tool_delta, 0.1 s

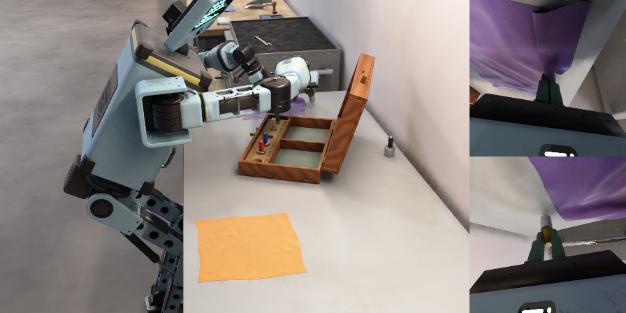R 273 730 1925, 36 70 62, -92 14 37, 14. L 117 770 1982, 49 87 -10, 20 0 98, 2. Base. Camera 794, -2 47 88, 100 4 0

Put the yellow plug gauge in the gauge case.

R498501493500500500486 L501500501500500500499 B500500500
